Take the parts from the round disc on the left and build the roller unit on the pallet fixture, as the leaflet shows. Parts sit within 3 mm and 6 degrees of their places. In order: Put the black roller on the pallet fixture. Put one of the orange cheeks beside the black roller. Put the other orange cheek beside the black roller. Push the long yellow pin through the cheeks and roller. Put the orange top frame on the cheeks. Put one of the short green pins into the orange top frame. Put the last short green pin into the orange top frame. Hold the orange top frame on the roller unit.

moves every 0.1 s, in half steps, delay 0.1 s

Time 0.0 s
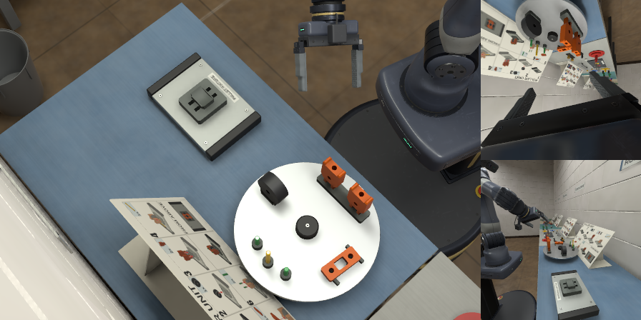C566 R534803425505553416592531525110e607738465

hold
B498495500
B494482500
B490468500
B487459500
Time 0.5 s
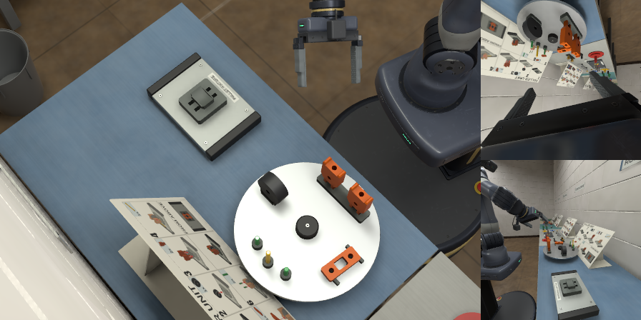C566 R532803433505554416592531525110e606738472

B486458500
B489465501
B494480501
hold
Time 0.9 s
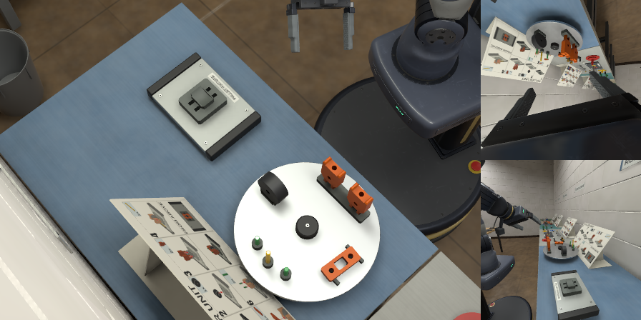C566 R530803449505553415592531525110e604738488

hold
hold
hold
hold
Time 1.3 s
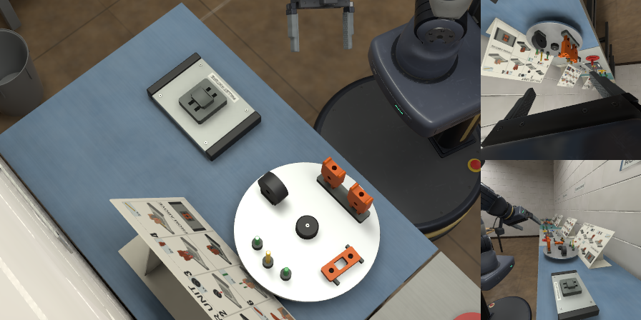C566 R530803448505553416592531525110e604738487

hold
hold
R500504500
R500514500e500516500
R500530500e500534500
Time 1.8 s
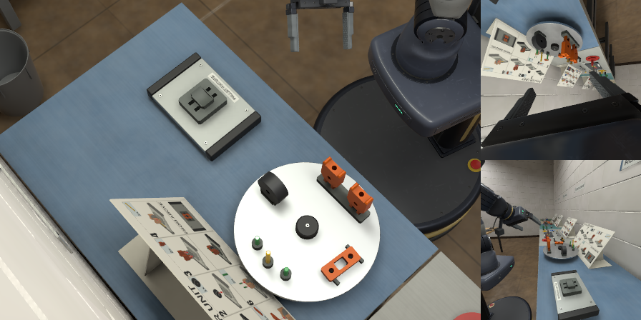C566 R530804448505553416592531525110e604740488

R500544500e500542500
R499552502e496542500
R499548502e497542501
R500542500e500542500
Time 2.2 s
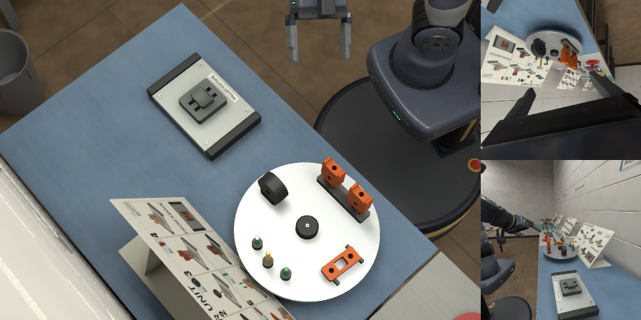C566 R530815448505553416592531525110e603749488

R502540501e502542501
R502540501e500542500
R500540500e500540500
R500534500e503540499
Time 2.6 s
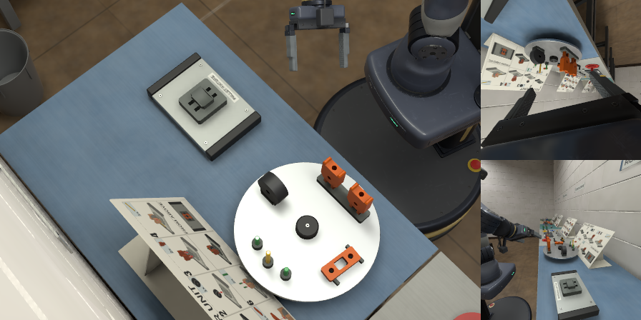C566 R530824448505553416592531525110e603758488

R499520502e505534499
hold
hold
hold
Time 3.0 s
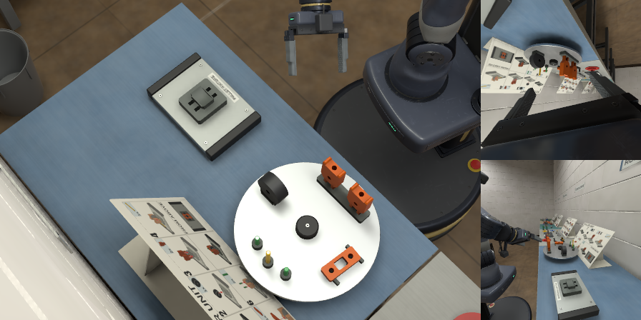C566 R530827448505554416592531525110e604763487

hold
hold
R498500496502496504500
R496500491504492509500
R492502482506486517500
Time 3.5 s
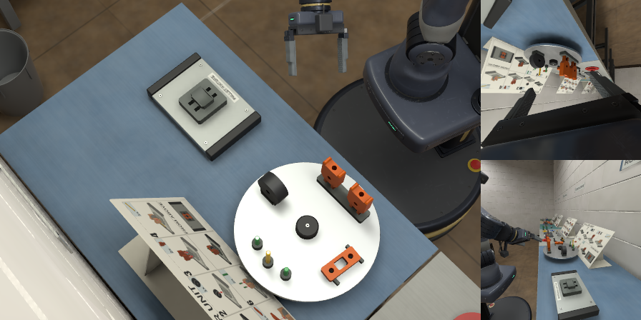C566 R530827447506555416591533527110e604762488

R487504474508478526500
R482504464512470535500
R476506458515466541500
R475506455517464547500
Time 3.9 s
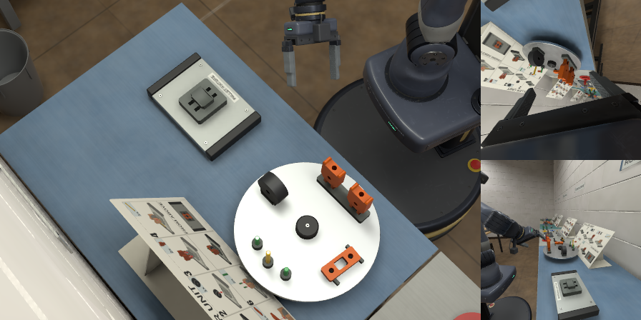C566 R527827441508562422574548546110e600762488

R473504454517462547500
R474504453517462547500
R472504453516462549474
R472504453516462549500
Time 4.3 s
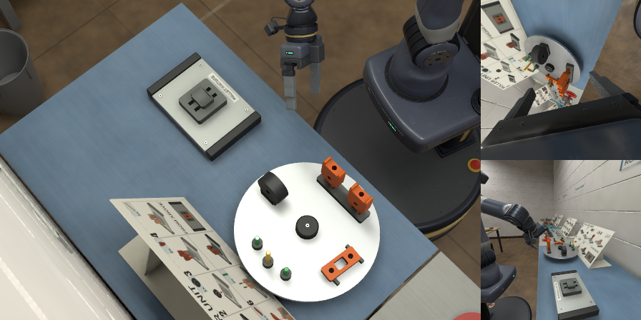C566 R521829430505574433536561570110e596762487

R472504453517462547500
R472502453517462547500
R472502453517462547500
R472502453516462549500
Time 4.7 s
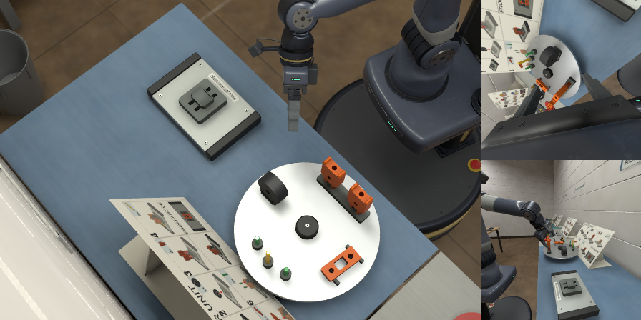C566 R514829419495582443491556582084e592763485

R470502452517462547500
R472502456516464544500
R474502457513468540500
R479510457512472535500
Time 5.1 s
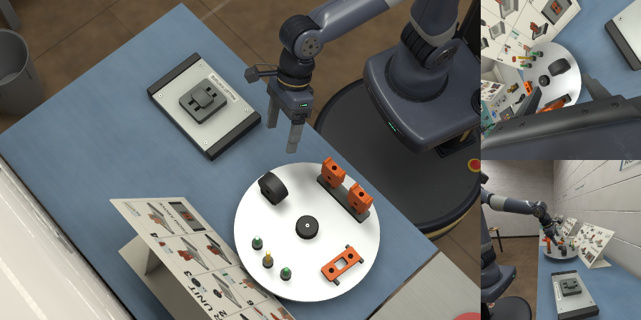C566 R508830409481585450451536579084e589763481

R483518458508478526500
R488528461504488516500
R492536463502494508500
R496538467501498503500
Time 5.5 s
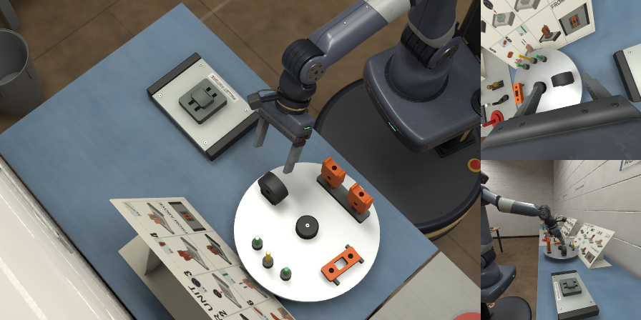C566 R504835399473584452435521573084e584765476

R498536471
R499526481
R500516488
R500504496
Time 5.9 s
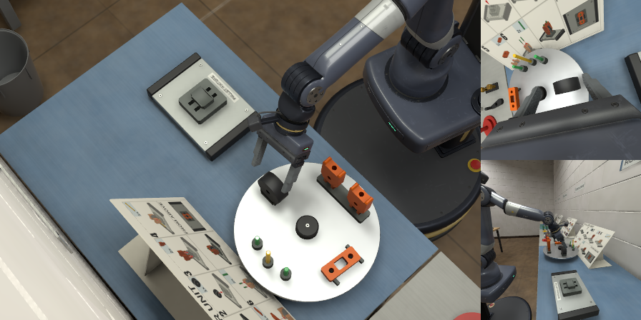C566 R504842394473584452434521573084e581766472

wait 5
R501498503
hold
hold
hold
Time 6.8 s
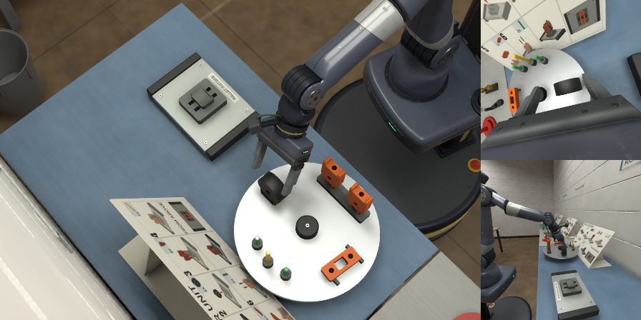C566 R504842393473583452435521573084e581766472

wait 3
R499506502
R497514501
R497524501
R497530501
R498534499
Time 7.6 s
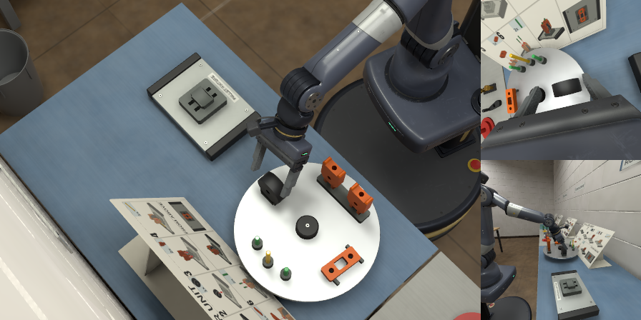C566 R503847393473583452435521573084e579767471

R501536498
R504540498
R504540498
R504528498
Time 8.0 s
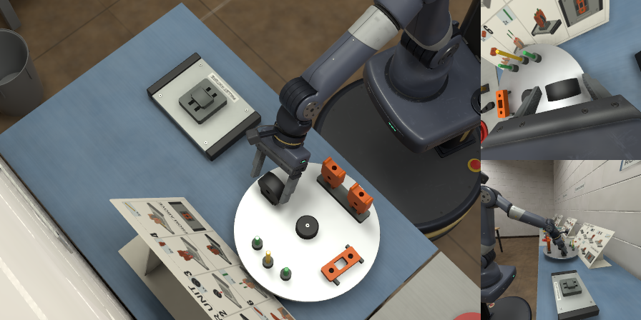C566 R503855392473583452434521573084e576768468

R503518499
hold
hold
R502498501500500500460
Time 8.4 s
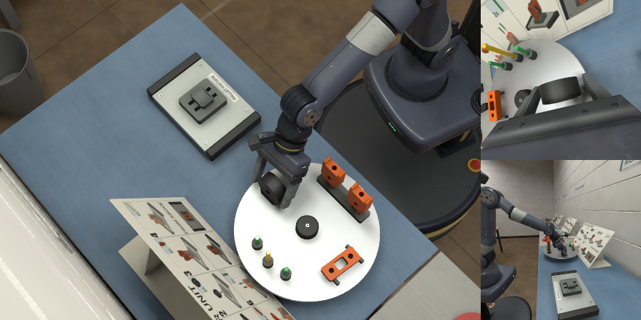C566 R504859392473583452435521573084e575768467

R502498501500500500460
R501498503500500500460
R501498503500500500460
R499500502500500500490
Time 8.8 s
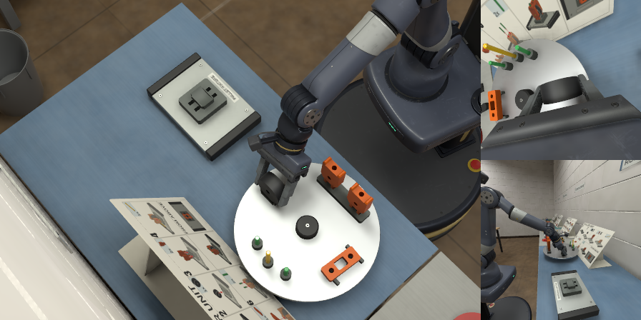C566 R504859392473583452434521573068e576768467

R499500502500500500490
R499500502500500500490
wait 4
R500492504
R500484504
R499468502
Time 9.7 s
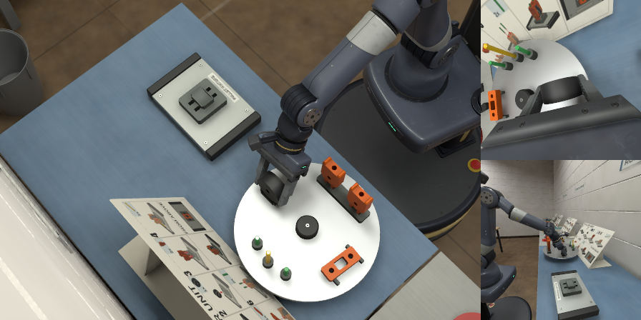C566 R504857392473584452434521573068e576768468

R500460500
R502464501
R502476501
R502488501
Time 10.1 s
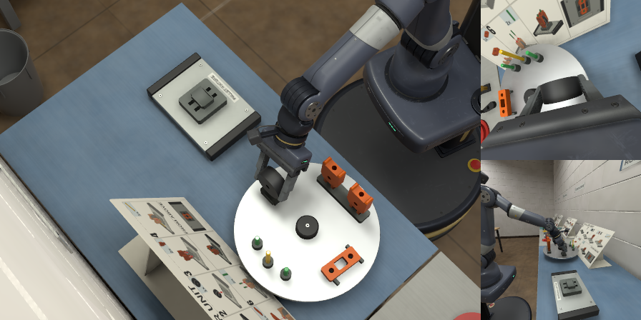C566 R504850392473584452435521573068e578767470

hold
hold
R494498510
R488496521501500503500
R478496538502500504500
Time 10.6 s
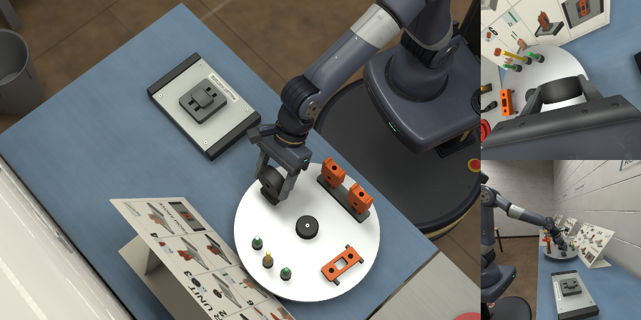C566 R503850393473584452434520573068e578767470

R466496554504500505500
R453496572504502505500
R445494586506502506500
R441492593508502507500
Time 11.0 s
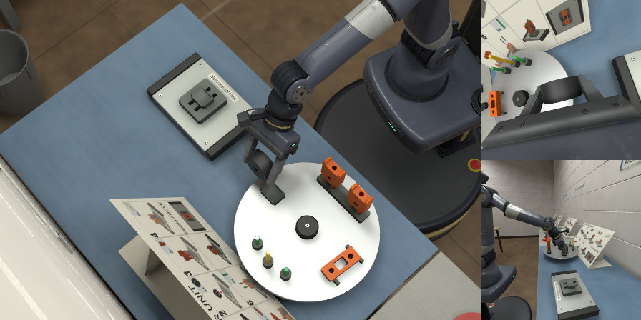C566 R494850406470584455434516573068e577766474

R440492595508502507500
R439494596508502507500
R439494596508500510500
R438494594508500510500
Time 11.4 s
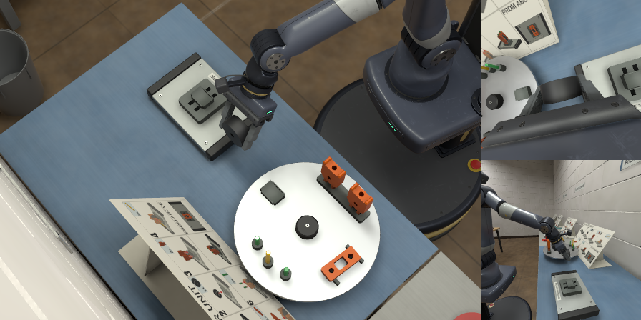C566 R481848426465585459434509575068e574767479

R440494590508502507500
R449498579506502506500
R460502565504502505500
R473514547504502505500
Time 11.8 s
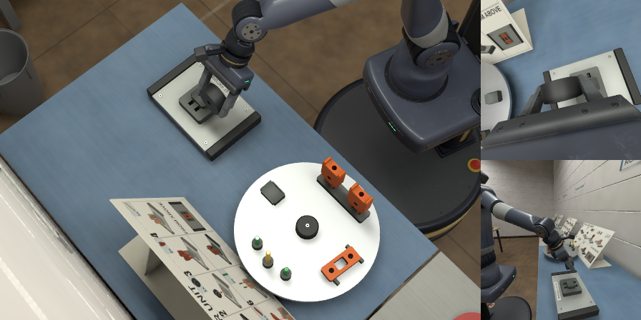C566 R470848443461585463434503575068e569768481

R483524529
R492524514
R498518503
R502508501
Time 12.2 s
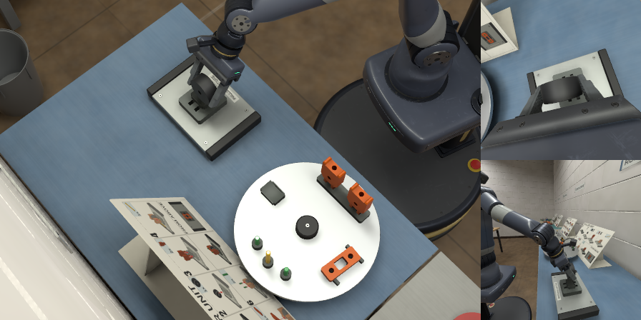C566 R465852450460585465434500576068e565769483

hold
hold
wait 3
R503498499
hold
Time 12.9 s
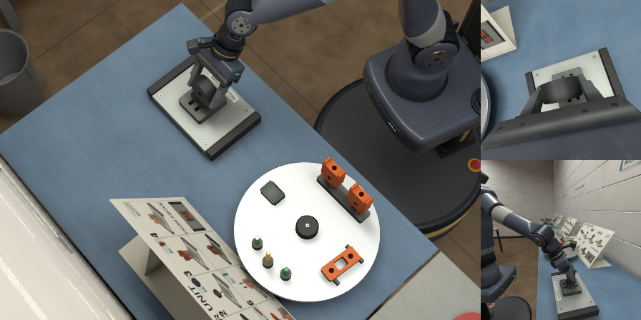C566 R465854450460584465435500576068e565770483

hold
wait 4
R499500502
R497502505
R495506509500498500500
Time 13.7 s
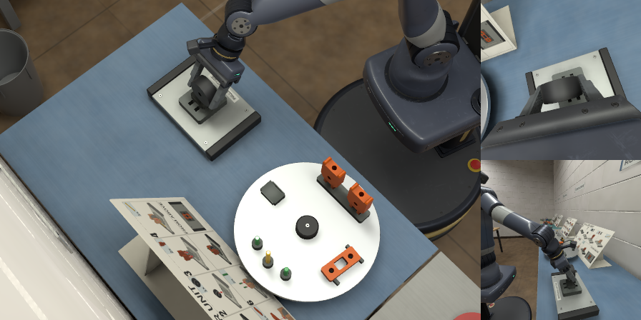C566 R465854450460584465435500576068e565770483

R494508510
R493508512501498498500
R494508510
R496508507500498500500
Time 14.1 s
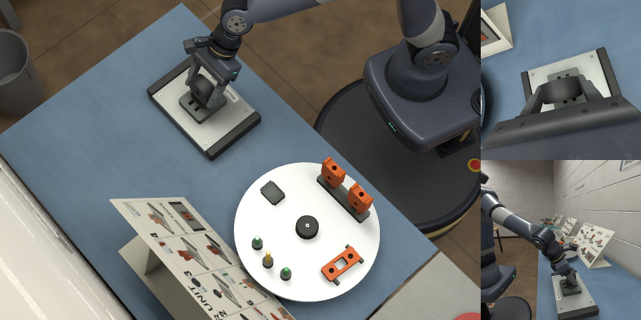C566 R463856452461585465433500575068e562771483

R498506503
R501508503
R501510503
R501508503
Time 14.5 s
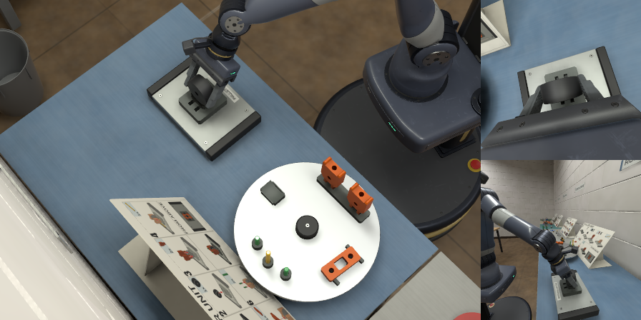C566 R463859453461585464433500574068e561771483

R502504501
hold
hold
hold
R502500501500500500516
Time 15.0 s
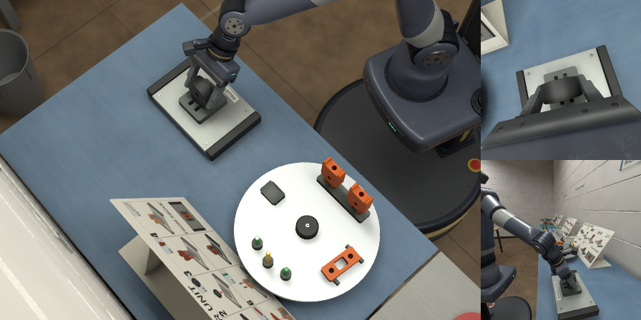C566 R463859453461585465433500574068e560772483

hold
hold
hold
hold
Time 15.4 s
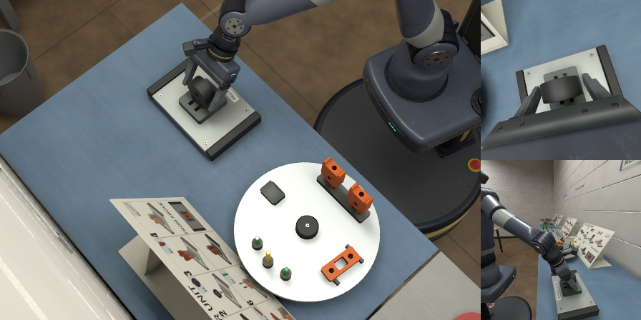C566 R463859453461585465433500574084e560772483

hold
R502492504
R508484507
R515472514
R522462518
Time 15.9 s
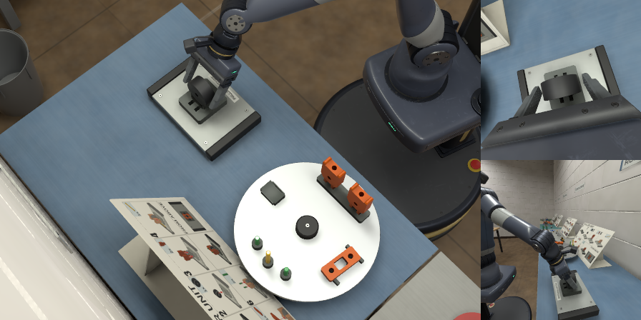C566 R464857454461585465433500574084e562771483

R525452521
R526448522
R523454520
R520466514
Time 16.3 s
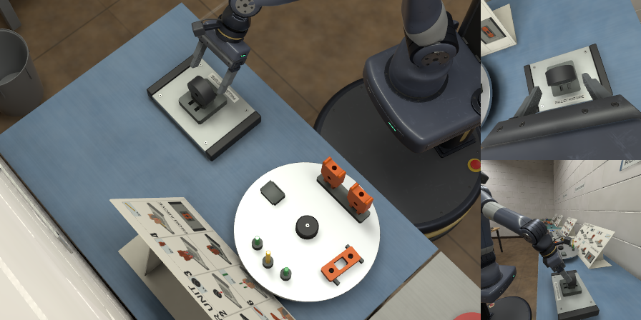C566 R470846459461585465433500574084e571767486

R522476499
R528486484
R538488467
R549488452
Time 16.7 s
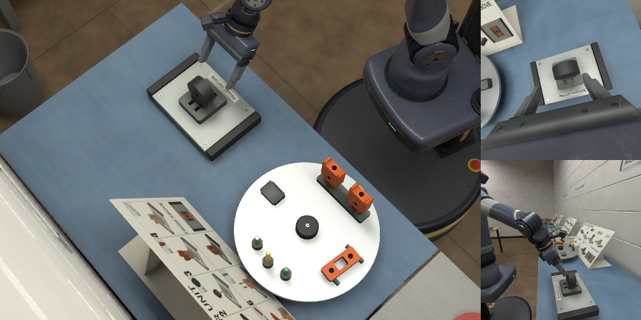C566 R476842456461585465433500574084e578765486

R560484440499500502500
R570482432
R575482428
R576484426
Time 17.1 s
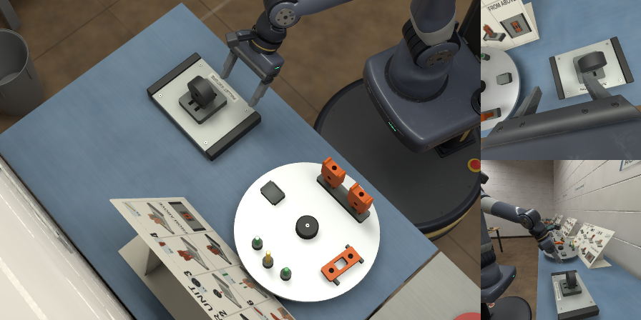C566 R491838441460584465433499574084e591763485

R573484427498498499500
R573482427497498501480
R575482428
R575482428
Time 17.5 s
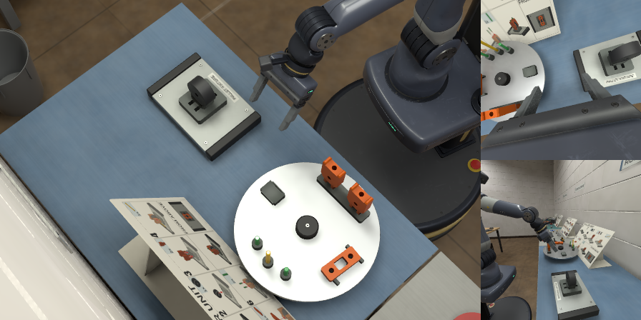C566 R507835425459584464433499574074e600762488

R575484428
R572484429
R573484427
R570484432
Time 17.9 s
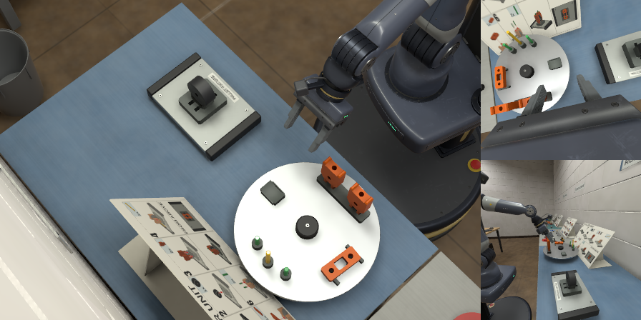C566 R523831409459584464433499574064e602762491

R558490444498500499500
R546498453
R533512468
R521522480
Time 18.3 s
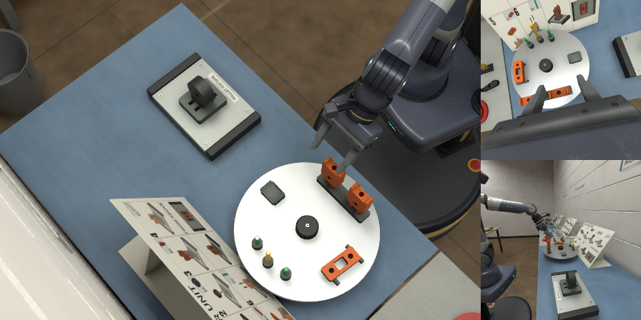C566 R533830399459583464433499575064e601762490

R510522492
R503516499
R499508502
R499502502
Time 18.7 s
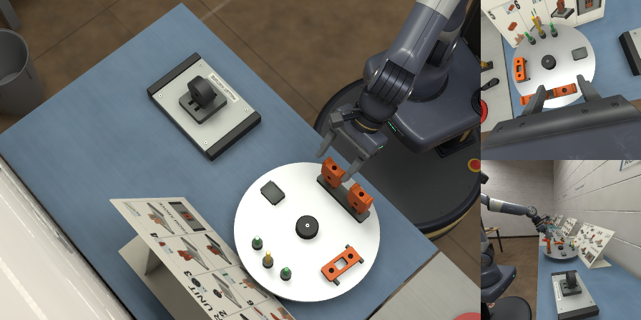C566 R535835397459584463433500574064e600762488

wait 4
R499500502
hold
hold
R499500502
hold
hold
R499498502
hold
hold
hold
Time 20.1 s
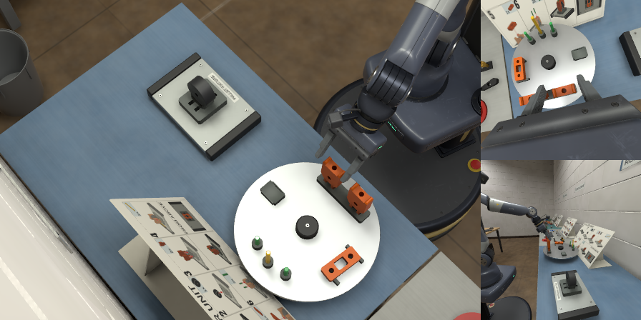C566 R535835397459584463433500574064e600762488

R499506502
R499514502
R499524502
R499534502
R499540502
